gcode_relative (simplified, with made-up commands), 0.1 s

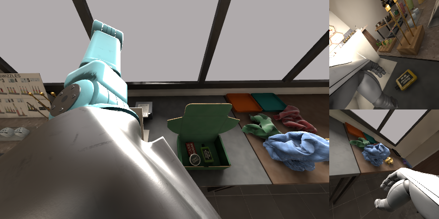R 423 -256 998, 9 0 -100, 100 -1 9, 32, tips 15 23 124, 21 70 125, 4 70 125. L 7 691 978, 1 -1 -100, 86 51 1, 74, tips 15 -2 124, 21 -91 126, 4 -92 125. Base. Head 57 49. Camera 75 66 1485, 36 55 -75, 84 -54 0

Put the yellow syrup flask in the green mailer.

T1 G91 G1 X0.0 Y0.0 Z0.0 A0.0 B0.0 C0.0 S31.5
T2 G91 G1 X-9.4 Y2.9 Z-12.9 A0.0 B0.0 C0.0 S74.8
